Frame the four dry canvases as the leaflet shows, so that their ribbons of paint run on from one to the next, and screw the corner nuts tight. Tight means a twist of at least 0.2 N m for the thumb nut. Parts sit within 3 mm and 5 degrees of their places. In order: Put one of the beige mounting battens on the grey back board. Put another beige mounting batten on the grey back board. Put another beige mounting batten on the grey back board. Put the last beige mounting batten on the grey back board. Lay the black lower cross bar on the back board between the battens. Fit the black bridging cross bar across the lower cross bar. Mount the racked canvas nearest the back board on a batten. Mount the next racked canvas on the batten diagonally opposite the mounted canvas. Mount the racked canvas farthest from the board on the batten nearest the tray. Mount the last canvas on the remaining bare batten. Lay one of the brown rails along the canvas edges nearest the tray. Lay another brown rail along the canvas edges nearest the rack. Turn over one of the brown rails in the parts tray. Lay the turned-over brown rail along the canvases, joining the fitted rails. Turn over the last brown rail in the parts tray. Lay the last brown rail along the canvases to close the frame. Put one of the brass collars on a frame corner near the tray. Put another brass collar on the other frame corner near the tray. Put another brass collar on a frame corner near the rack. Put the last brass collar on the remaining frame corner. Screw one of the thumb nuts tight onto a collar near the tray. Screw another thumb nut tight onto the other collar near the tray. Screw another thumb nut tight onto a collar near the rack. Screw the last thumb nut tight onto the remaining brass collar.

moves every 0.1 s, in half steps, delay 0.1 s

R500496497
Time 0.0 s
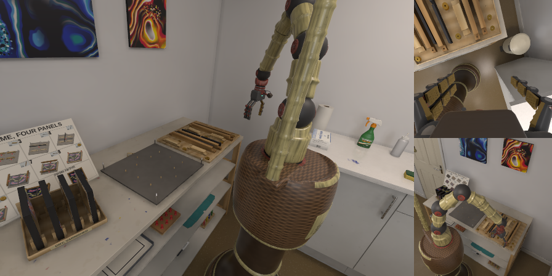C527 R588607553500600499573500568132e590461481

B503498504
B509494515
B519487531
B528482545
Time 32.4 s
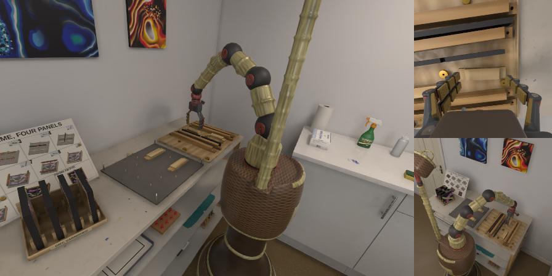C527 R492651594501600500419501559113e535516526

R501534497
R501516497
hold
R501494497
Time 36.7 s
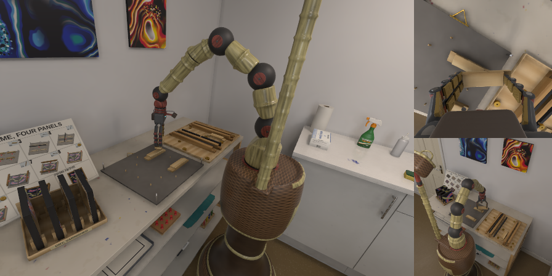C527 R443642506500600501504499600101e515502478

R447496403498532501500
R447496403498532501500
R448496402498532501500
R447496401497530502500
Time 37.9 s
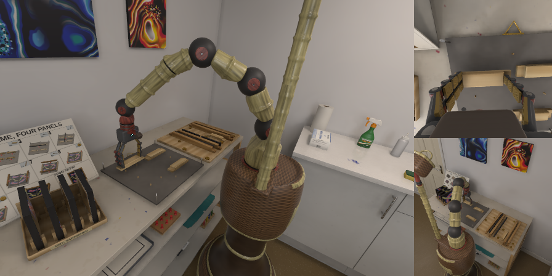C527 R418649462501600500551499586101e500513458

hold
hold
hold
hold
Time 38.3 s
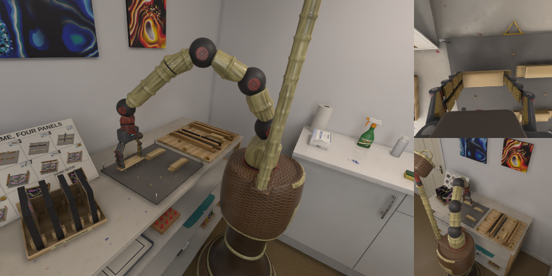C527 R418648462501600500551499586101e500513458

R505496504
hold
hold
hold
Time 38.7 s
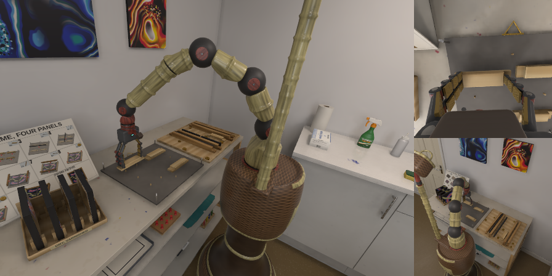C527 R418648463501600500551499586101e500512459

R499512503
R501528504
R502534503
R501522502
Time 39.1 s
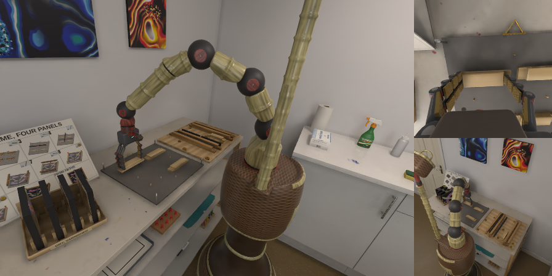C527 R418653463501600500551499586101e498514459

R503514501
R504512499
R503506501
R503500501
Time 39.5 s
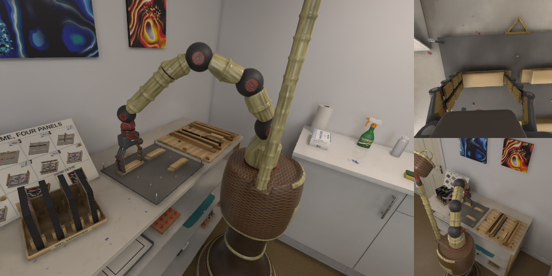C527 R418657463501600500551499586101e496517459

hold
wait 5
R504496499500500500514
R504496499500500500511
hold
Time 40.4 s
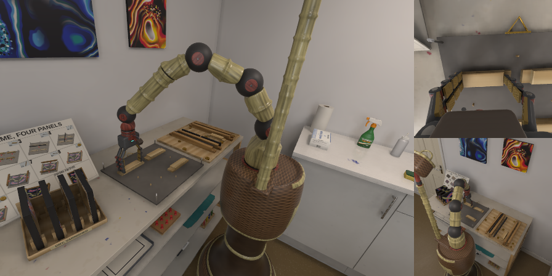C527 R418657463501600500551499586103e496517459

hold
hold
hold
R503482501
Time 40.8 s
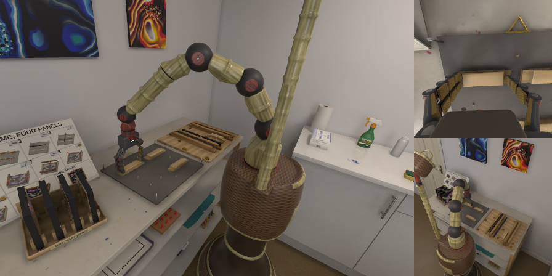C527 R418657463501600500551499586113e496517459

R503458501
R512436511498496501500
R530428528500490500500
R554440551500482500500
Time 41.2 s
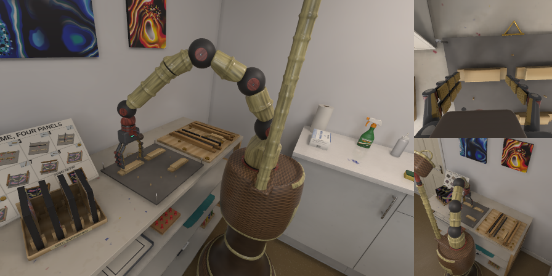C527 R420647465501600500548500588113e502510460

R570466567500474500500
R582492578500470500500
R583498580500470500500
R583496580502470499500
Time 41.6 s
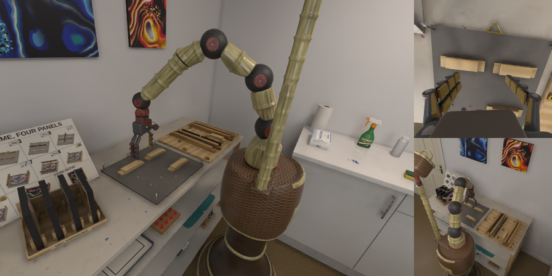C527 R433643478500600500533500594113e509504465

R582496578502470499500
R583498580502470499500
R585498579502470499500
R583496580502470499500
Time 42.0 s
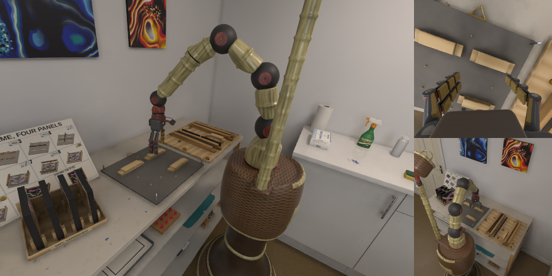C527 R451643495500600499510501600113e521498474

R583496580502470499500
R584498581502470499500
R584498581502468499500
R583496580502468499500
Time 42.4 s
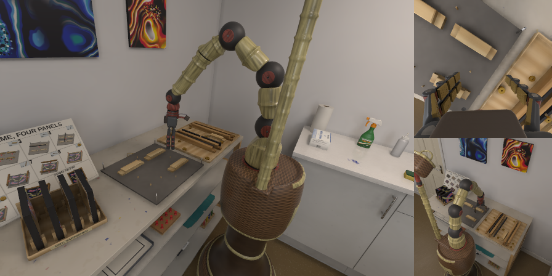C527 R465643509499600499491501600113e528495479

R583496580503470498500
R583496580503470498500
R583498580502470499500
R586498580502470499500
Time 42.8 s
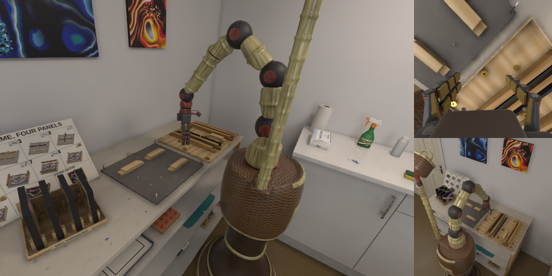C527 R481643524500600499469500595113e536493485

R584498581502470499500
R584496581502470499500
R583496580502470499500
R583496580503470498500
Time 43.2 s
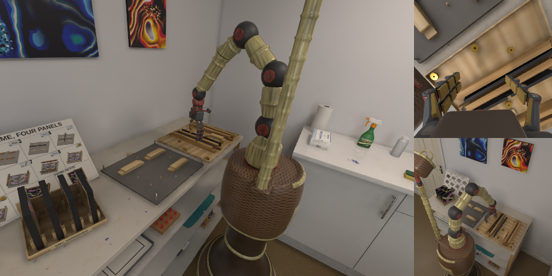C527 R498643540499600499450501587113e544492492

R583498580503470498500
R583498580502470499500
R581498581502470499500
R582496582503470498500
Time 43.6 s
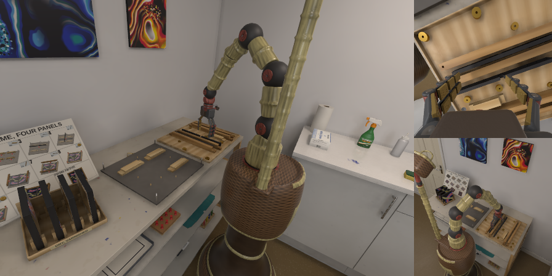C527 R516643558499600499431500572113e552493501

R583496580503470498500
R581498576502470499500
R576504572502470499500
R559516557502478499500
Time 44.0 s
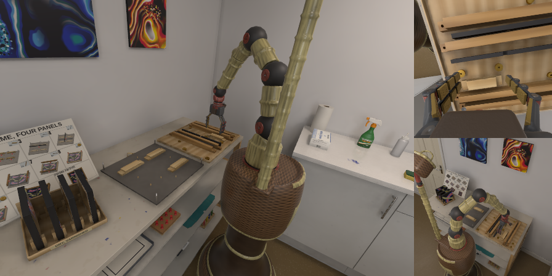C527 R532643573499600499417500556113e559496510

R535530532502488496500
R512530511
hold
hold
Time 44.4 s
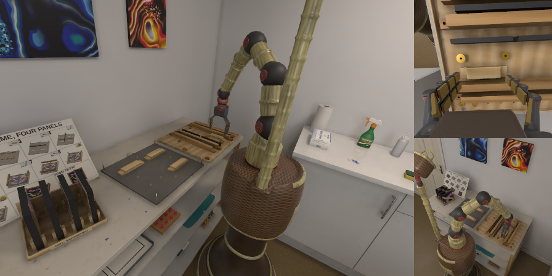C527 R537649578500600499414501551113e559499515

hold
hold
hold
R501498497
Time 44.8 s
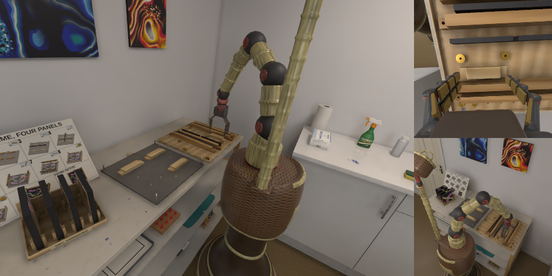C527 R537649578500600500414500551113e559499514

R499498496
R498498494
hold
R499498496
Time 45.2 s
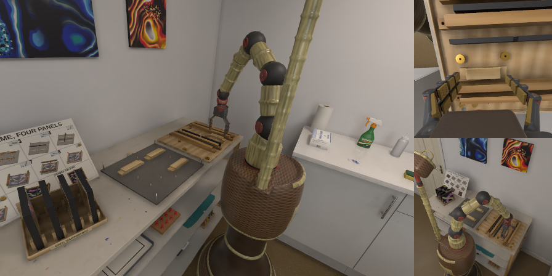C527 R536649577500600500414500551113e559499514

hold
hold
R499518496
R497538495
R498546494
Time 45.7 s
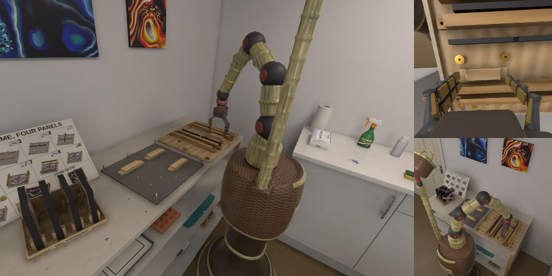C527 R536653577500600499414501551113e558501517

R499534498
R502518496
hold
hold
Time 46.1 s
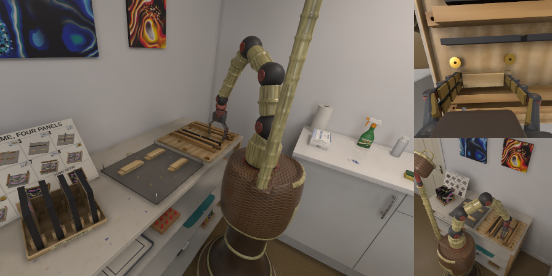C527 R536658577500600500414501551113e557504519

R501496497500500500478
hold
hold
hold
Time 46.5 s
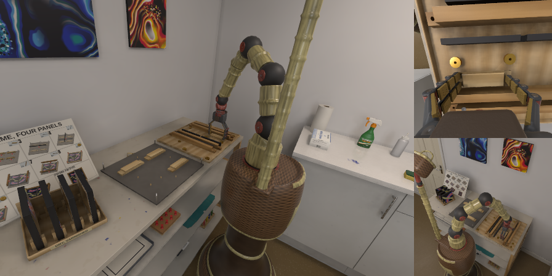C527 R536658577500600499414501551111e557504519

hold
hold
R501496497
hold
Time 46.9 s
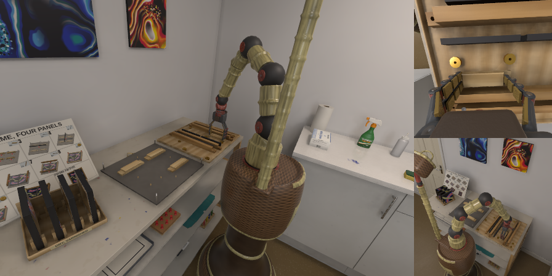C527 R536658577500600499414501551102e557504519

hold
hold
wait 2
R501494497
hold
